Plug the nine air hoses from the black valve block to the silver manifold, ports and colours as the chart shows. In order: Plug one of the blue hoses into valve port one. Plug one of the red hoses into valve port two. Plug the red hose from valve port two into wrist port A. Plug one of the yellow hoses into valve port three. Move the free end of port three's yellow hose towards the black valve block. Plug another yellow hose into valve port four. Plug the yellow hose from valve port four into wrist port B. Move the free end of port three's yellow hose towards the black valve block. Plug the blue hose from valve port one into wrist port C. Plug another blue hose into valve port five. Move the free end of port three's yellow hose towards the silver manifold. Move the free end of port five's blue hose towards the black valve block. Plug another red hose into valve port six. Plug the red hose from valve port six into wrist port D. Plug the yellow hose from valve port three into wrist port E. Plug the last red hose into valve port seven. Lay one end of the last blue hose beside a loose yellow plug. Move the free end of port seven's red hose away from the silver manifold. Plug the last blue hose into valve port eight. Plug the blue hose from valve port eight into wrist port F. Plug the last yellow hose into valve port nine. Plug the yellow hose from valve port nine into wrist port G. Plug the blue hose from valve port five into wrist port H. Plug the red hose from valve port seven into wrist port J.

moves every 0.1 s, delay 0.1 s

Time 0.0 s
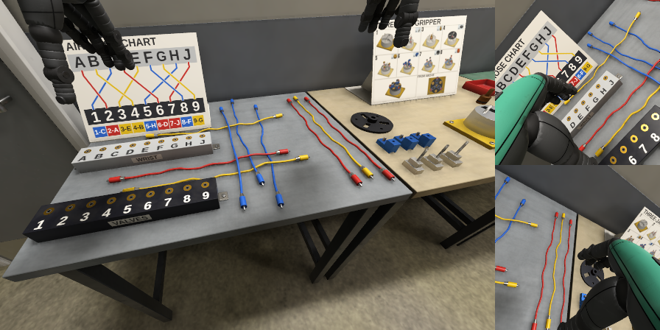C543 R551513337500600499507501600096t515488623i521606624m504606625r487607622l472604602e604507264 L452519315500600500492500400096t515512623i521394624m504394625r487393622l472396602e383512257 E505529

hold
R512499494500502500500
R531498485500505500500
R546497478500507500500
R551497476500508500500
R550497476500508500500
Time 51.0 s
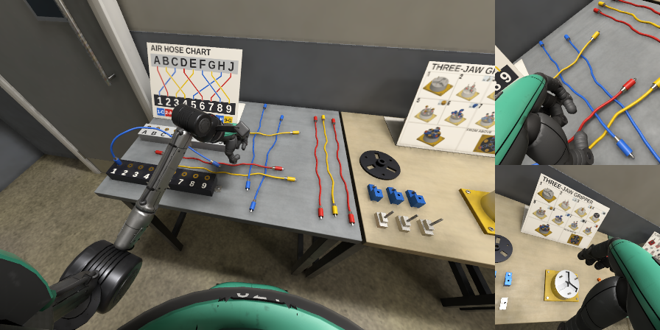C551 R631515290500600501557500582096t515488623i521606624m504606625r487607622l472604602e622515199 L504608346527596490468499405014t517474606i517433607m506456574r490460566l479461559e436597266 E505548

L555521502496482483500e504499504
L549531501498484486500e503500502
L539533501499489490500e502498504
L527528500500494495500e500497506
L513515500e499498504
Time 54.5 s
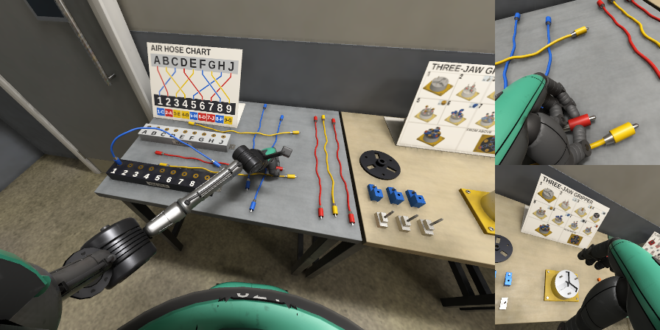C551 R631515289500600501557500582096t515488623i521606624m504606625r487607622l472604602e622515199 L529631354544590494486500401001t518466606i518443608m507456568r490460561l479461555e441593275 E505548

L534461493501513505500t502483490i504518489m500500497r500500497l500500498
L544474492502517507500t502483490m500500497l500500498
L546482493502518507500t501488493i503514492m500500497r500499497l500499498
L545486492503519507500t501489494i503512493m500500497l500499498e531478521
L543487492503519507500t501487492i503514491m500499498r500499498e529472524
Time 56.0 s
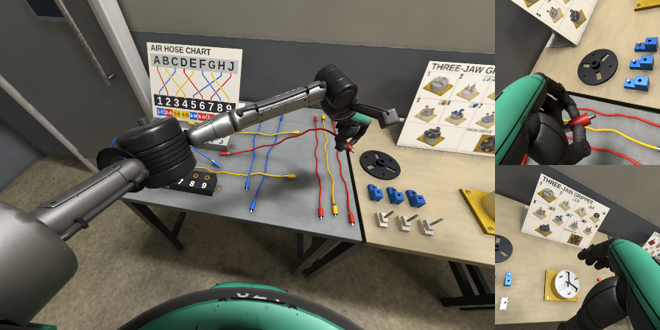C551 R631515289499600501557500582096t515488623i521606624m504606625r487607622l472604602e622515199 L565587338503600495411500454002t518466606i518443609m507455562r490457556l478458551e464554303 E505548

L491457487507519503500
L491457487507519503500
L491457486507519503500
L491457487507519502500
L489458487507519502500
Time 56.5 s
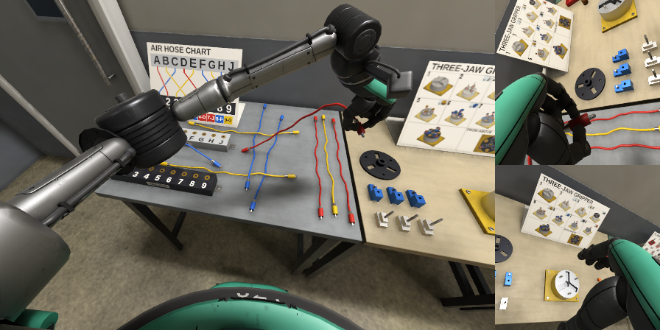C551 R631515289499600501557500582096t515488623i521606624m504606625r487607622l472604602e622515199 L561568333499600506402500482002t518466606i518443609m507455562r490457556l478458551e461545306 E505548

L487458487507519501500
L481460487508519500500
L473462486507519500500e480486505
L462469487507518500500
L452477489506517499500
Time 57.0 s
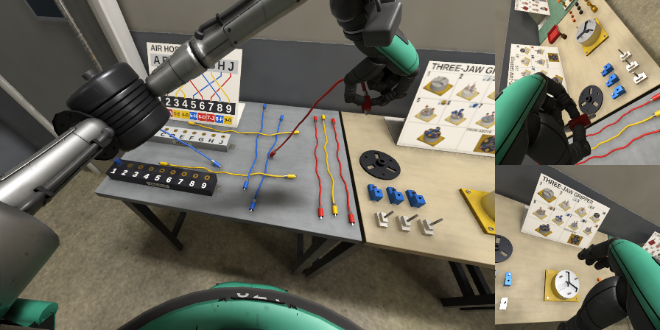C551 R631515289499600501557500582096t515488623i521606624m504606625r487607622l472604602e622515199 L548547326504598521402500518002t518466606i518443609m507455562r490457556l478458551e453538309 E505548

L444487492505516499500
L441495494505516499500
L440500495505516499500
L440502495504516499500
L439502495504515499500
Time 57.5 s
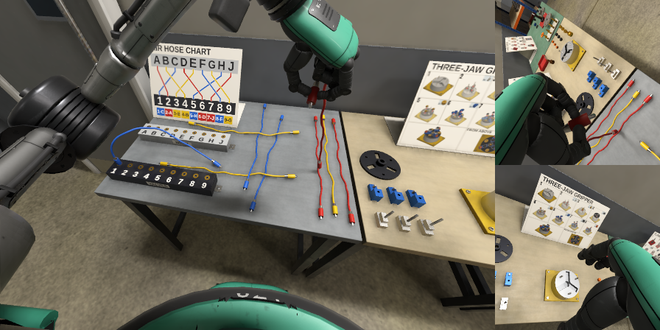C551 R631515289499600501557500582096t515488623i521606624m504606625r487607622l472604602e622515199 L522545323513595527409500542002t518466606i518443609m507455562r490457556l478458551e430545306 E505548

L440502495504515498500
L440502495504516498500
L439503495503516498500e456510476
L439503495503516497500
L440502495503515497500
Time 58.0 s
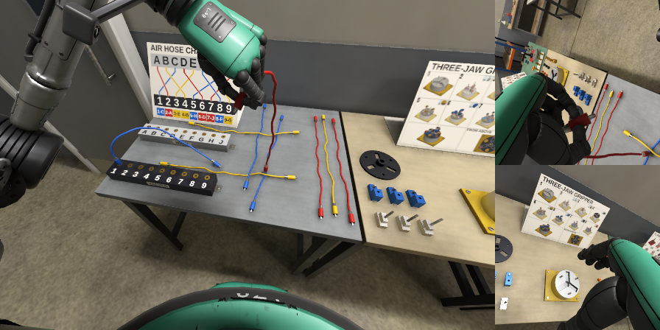C551 R631515289499600501557500582096t515488623i521606624m504606625r487607622l472604602e622515199 L493545320526592530424500565001t518466606i518443609m507455562r490457556l478458551e408552295 E505548

L440505496503515497500
L441509497503515497500
L444518499503512497500
L448528501503508497500
L455538504502504497500e470505457
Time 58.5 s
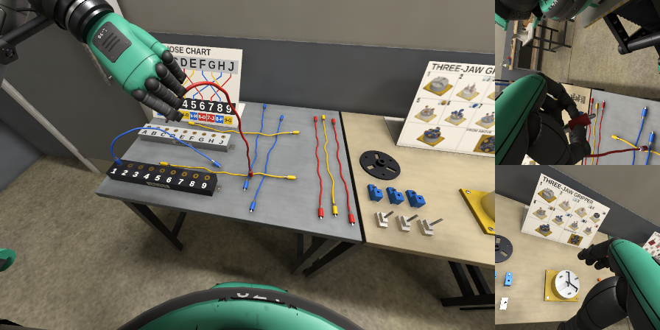C551 R631515289499600501557500582096t515488623i521606624m504606625r487607622l472604602e622515199 L465552319539588529440500580001t518466606i518443609m507455562r490457556l478458551e391556278 E505548

L464546507502500497500e474503457
L471551510502496497500
L475552512503495496500
L475550513504493496500
L472545515505489495500
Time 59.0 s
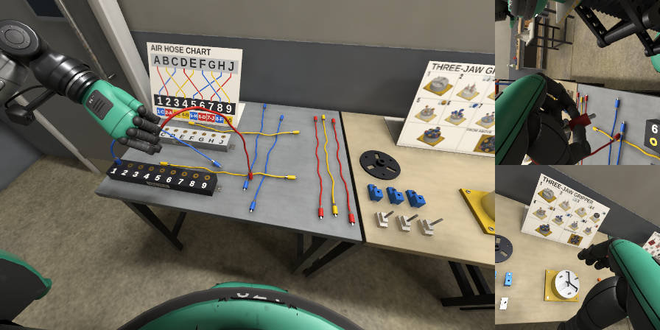C551 R631515289499600501557500582096t515488623i521606624m504606625r487607622l472604602e622515199 L450576324543583535436500577002t518466606i518443609m507455562r490457556l478458551e381558258 E505548

L470536514505485495500
L473527513505482495500
L476519511506481496500
L478515511506481496500
L478512510506481496500
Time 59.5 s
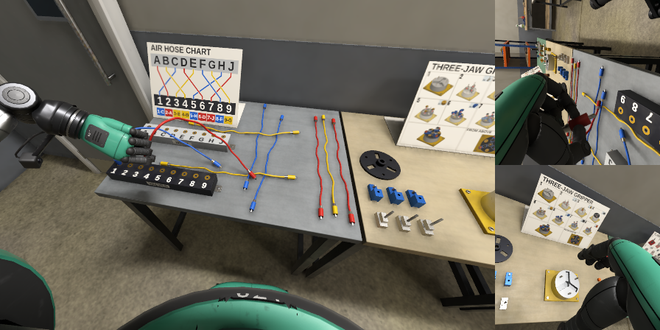C551 R631515289499600501557500582096t515488623i521606624m504606625r487607622l472604602e622515199 L435590332535574557415500553001t518466606i518443609m507455562r490457556l478458551e379561242 E505548

L478511510506481497500
L477510510507480498500
L477509510507480498500e510516475
L477508510507481498500e510514476
L478508510507481498500t502480487i505521484e511513479
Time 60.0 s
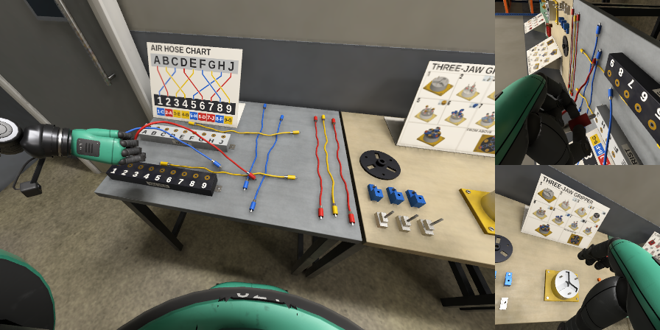C551 R631515289499600501557500582096t515488623i521606624m504606625r487607622l472604602e622515199 L424594337519566572403500525002t518466606i518443609m507455562r490457556l478458551e384570229 E505548

L483506508506485499500t502483490i504518487r500500499
L491503504503492500500t502481488i505520485
Lt502482489i505519486
Lt501486492i503516489m500499499r500499499l500500499
Lt501490495i503512492
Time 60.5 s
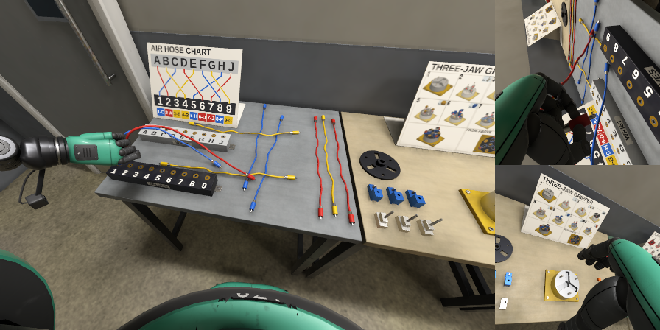C551 R631515290500600501557500582096t515488623i521606624m504606625r487607622l472604602e622515199 L419595339509563578401500511002t518466606i518443609m507455562r490457555l478458551e386573225 E505548

hold
hold
hold
L501499501
hold
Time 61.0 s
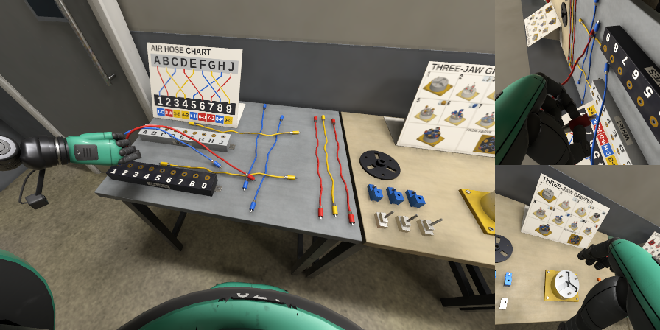C551 R631515289500600501557500582096t515488623i521606624m504606625r487607622l472604602e622515199 L420595339509563578401500512003t518466607i518443608m507454562r490456555l478458550e386573226 E505548

Lm500501501r500500501l501500501
hold
hold
hold
hold
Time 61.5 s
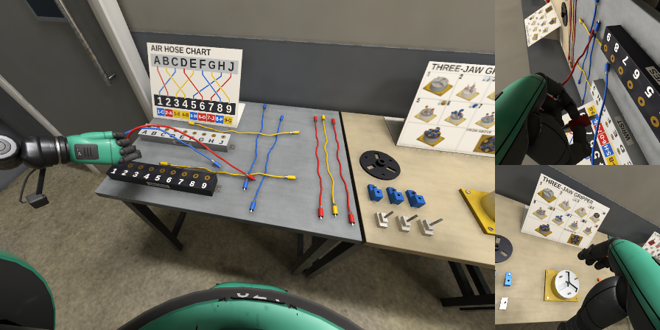C551 R631515289500600501557500582096t515488623i521606624m504606625r487607622l472604602e622515199 L420595340509563578401500512002t518466607i519443608m507455562r490456556l478458551e386573226 E505548

hold
L491503504503492499500
L482507508506485499500
L478509510508481500500t501488494i503513492
L478509510508481501500t501486492i503515490
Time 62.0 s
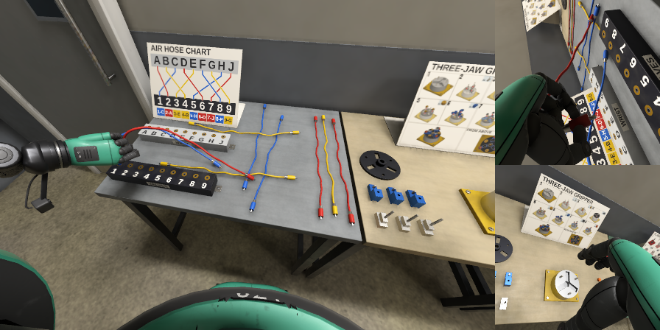C551 R631515289500600501557500582096t515488623i521606624m504606625r487607622l472604602e622515199 L413598343494556582400500492002t518466607i518443608m507455562r490456556l478458551e389576222 E505548

L477511511507480501500t502483491i504517489
L476514513507481501500t502481489i504519487
L474521517507482502500t502479488i505520485
L474527520506484502500t502477486i505522483
L480531520504489501500t503477486
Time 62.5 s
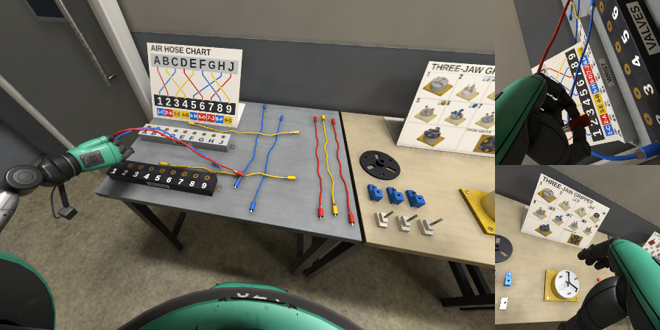C551 R631515290500600501557500582096t515488623i521606624m504606625r487607622l472604602e622515199 L399607351467547582407500463002t518466606i518443608m507455562r490456556l478458551e395582220 E505548

L488529516502494501500
L495519509
L499507503
hold
Lt502481489i504519486
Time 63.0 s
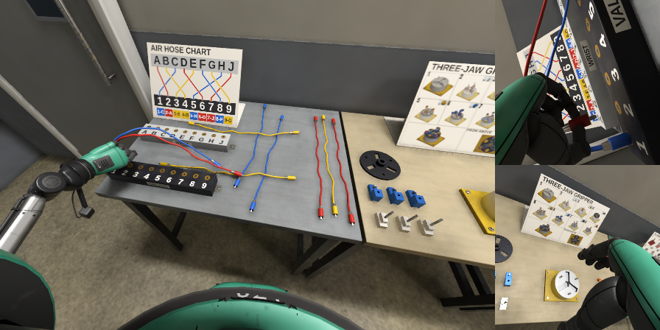C551 R631515289500600501557500582096t515488623i521606624m504606625r487607622l472604602e622515199 L397614354464545582408500460002t518466606i519443608m507455562r490456556l478458551e397585224 E505548

L500500500t502486492i503516489m500499499r499500498l500500499
Lt501490495i502512493
Lr500500499
hold
hold
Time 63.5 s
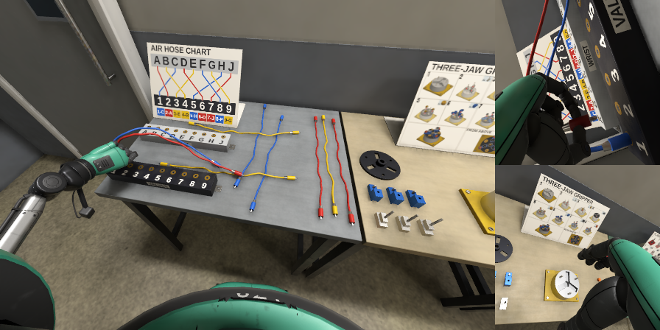C551 R631515289500600501557500582096t515488623i521606624m504606625r487607622l472604602e622515199 L397614354464546582408500460003t517467607i520443609m507454562r490456555l478458550e397585224 E505548

hold
hold
Lt502489494m500501501r500500501l500500501
hold
hold
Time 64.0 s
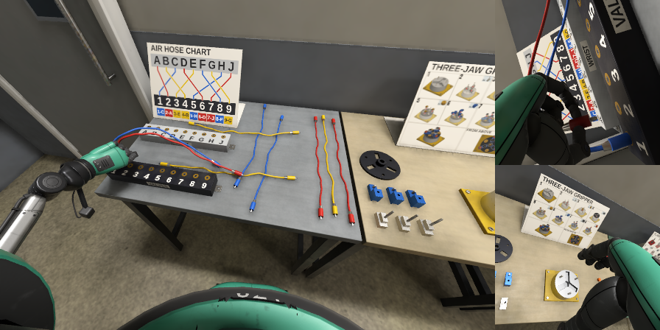C551 R631515289500600501557500582096t515488623i521606624m504606625r487607622l472604602e622515199 L397614354464546582408500460002t517467607i520443609m507455562r490456556l478458551e397585224 E505548

hold
hold
hold
hold
hold
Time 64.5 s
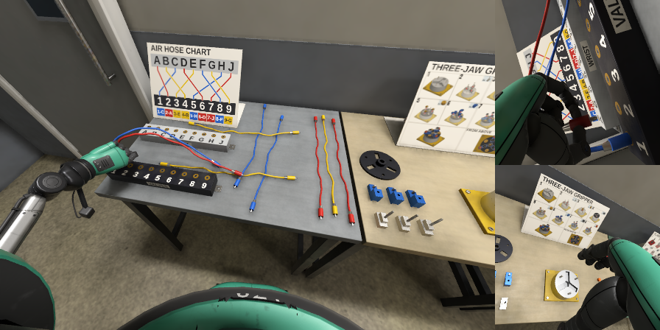C551 R631515289500600501557500582096t515488623i521606624m504606625r487607622l472604602e622515199 L397614354464546582408500460002t518467607i520443609m507455562r490456556l478458551e397585224 E505548

hold
hold
hold
hold
Lt503489494l501500500
hold
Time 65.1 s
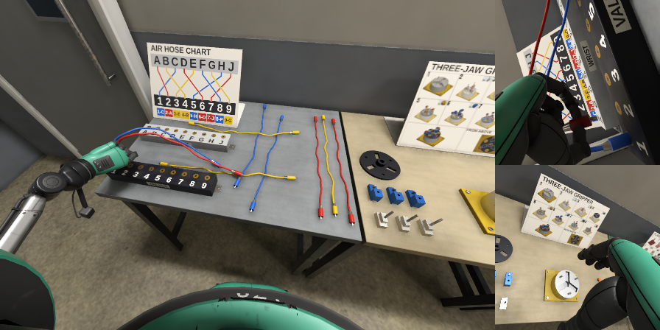C551 R631515289500600501557500582096t515488623i521606624m504606625r487607622l472604602e622515199 L397614354464546582408500460002t518467607i520443609m507455562r490456556l478458551e397585224 E505548

hold
hold
hold
hold
Lt503487494i501513492
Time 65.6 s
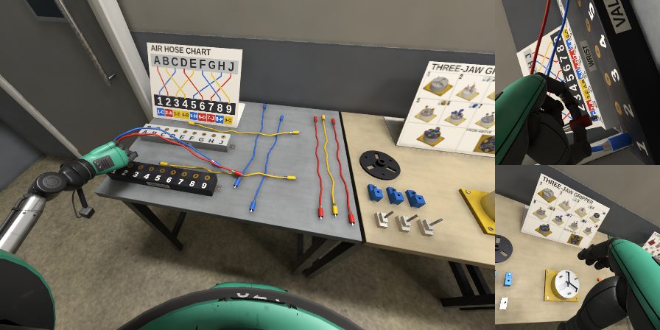C551 R631515289500600501557500582096t515488623i521606624m504606625r487607622l472604602e622515199 L397614354464546582408500460002t518467607i520443609m507455562r490456556l478458551e397585224 E505548

Lt502489494i500512492
Li501511493
hold
Lt503488494i497512492
Li502511493
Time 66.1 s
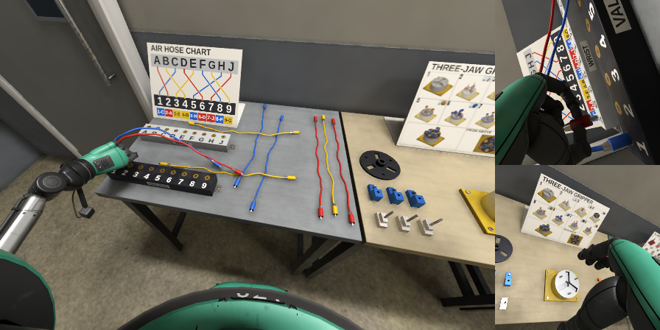C551 R631515289500600501557500582096t515488623i521606624m504606625r487607622l472604602e622515199 L397614354464546582408500460002t519467607i518443608m507455562r490456556l478458551e397585224 E505548

hold
hold
Li498512492
hold
hold
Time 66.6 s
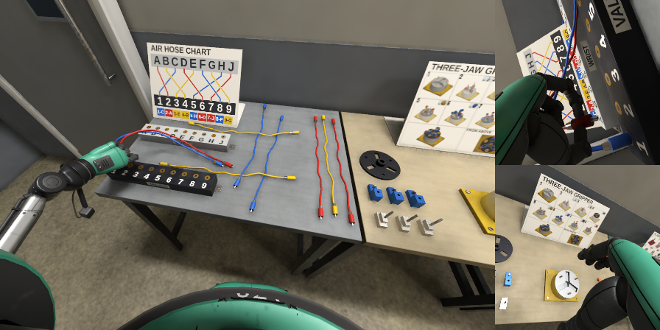C551 R631515289500600501557500582096t515488623i521606624m504606625r487607622l472604602e622515199 L397614354464546582408500460002t519467607i519443608m507455562r490456556l478458551e397585224 E505548

Li502510494
hold
hold
hold
hold
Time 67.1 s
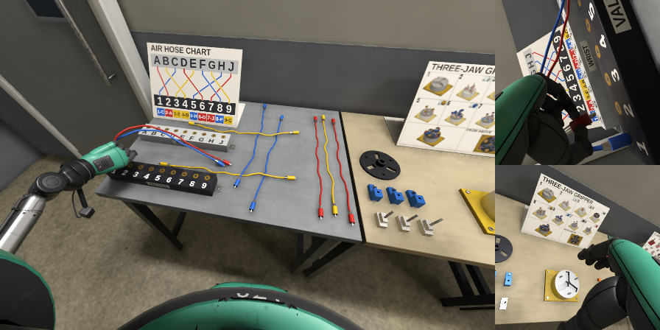C551 R631515289500600501557500582096t515488623i521606624m504606625r487607622l472604602e622515199 L397614354464546582408500460002t520467607i518443608m507455562r490456556l478458551e397585224 E505548

hold
hold
hold
hold
hold
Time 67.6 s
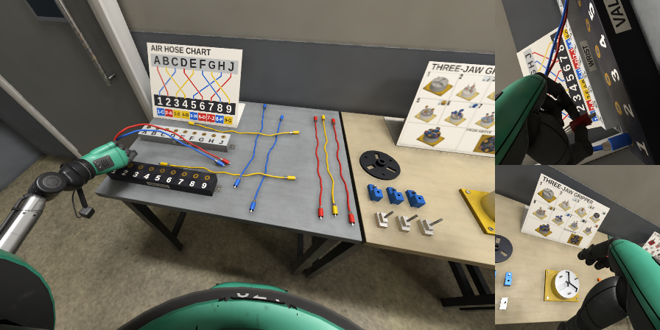C551 R631515289500600501557500582096t515488623i521606624m504606625r487607622l472604602e622515199 L397614354464546582408500460002t520467607i518443608m507455562r490456556l478458551e397585224 E505548

hold
hold
hold
L501505499506500505500
L501510499512500510500t500489494i502511494
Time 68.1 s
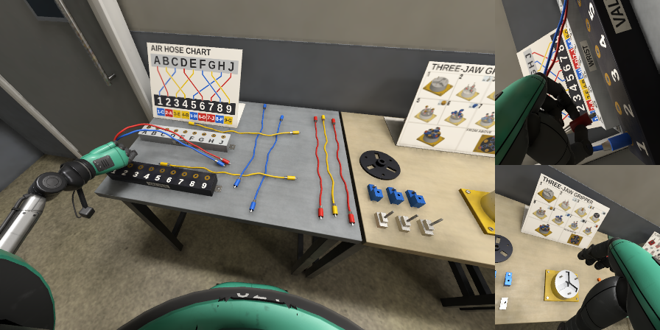C551 R631515289500600501557500582096t515488623i521606624m504606625r487607622l472604602e622515199 L397614354464543583408499460002t520467607i518443608m507455562r490456556l478458551e398585223 E505548

L502514498515500512500t500487493i502512493
L502511499515500512500t500489494i502511494
L501508499510500508500i501511493
Li498512492
L500499500501500501500i502511494
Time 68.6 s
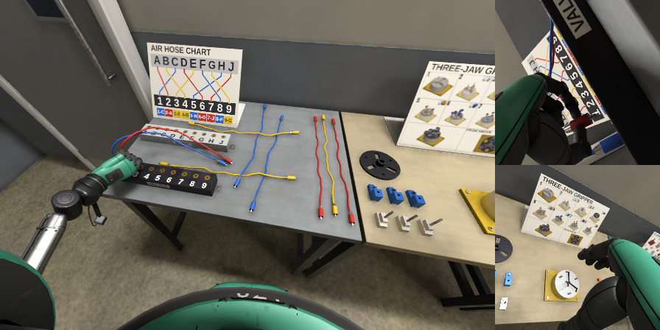C551 R631515289500600501557500582096t515488623i521606624m504606625r487607622l472604602e622515199 L397618354459520589409492460002t519467607i518443609m507455562r490456556l478458551e409593221 E505548

L500500500
L500500500
hold
hold
hold
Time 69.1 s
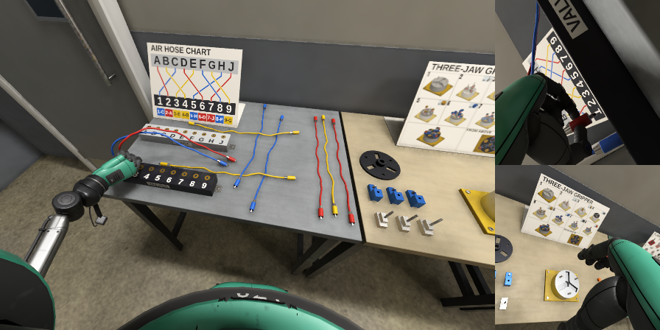C551 R631515290500600501557500582096t515488623i521606624m504606625r487607622l472604602e622515199 L397618354459520589409492459002t519467607i518443609m507455562r490456556l478458551e409593221 E505548

hold
hold
hold
hold
L500503500
